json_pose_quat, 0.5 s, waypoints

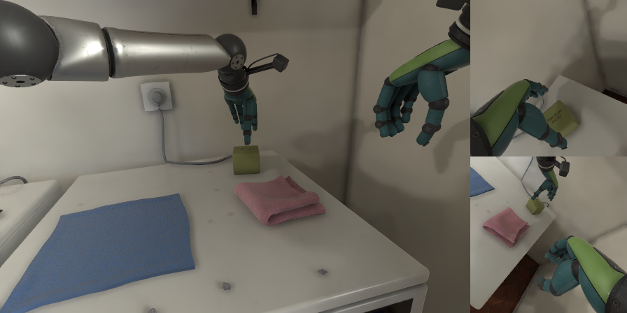R 723 -84 157, 0 1 -100, 56 83 1, 42, tips 15 18 124, 21 76 125, 4 75 125, -13 76 122, -27 78 109. L 808 253 106, 5 0 -100, -92 -40 -5, 96, tips 17 12 123, 21 -106 124, 4 -106 125, -12 -107 121, -29 -105 102. Camera 254 -90 269, 77 55 -33, 56 -82 -6
{"right": {"position": [0.723, -0.084, 0.157], "rotation": [0.002, -0.293, -0.956, -0.005], "gripper": 0.042, "thumb": [0.015, 0.018, 0.124], "index": [0.021, 0.076, 0.125], "middle": [0.004, 0.075, 0.125], "ring": [-0.013, 0.076, 0.122], "little": [-0.027, 0.078, 0.109]}, "left": {"position": [0.808, 0.253, 0.106], "rotation": [0.014, -0.835, 0.550, -0.022], "gripper": 0.096, "thumb": [0.017, 0.012, 0.123], "index": [0.021, -0.106, 0.124], "middle": [0.004, -0.106, 0.125], "ring": [-0.012, -0.107, 0.121], "little": [-0.029, -0.105, 0.102]}}

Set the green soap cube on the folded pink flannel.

{"right": {"little": [-0.028, 0.077, 0.109]}, "left": {"position": [0.808, 0.257, 0.081], "rotation": [0.015, -0.862, 0.505, -0.030], "thumb": [0.016, 0.012, 0.123], "index": [0.021, -0.106, 0.125], "little": [-0.028, -0.105, 0.102]}}
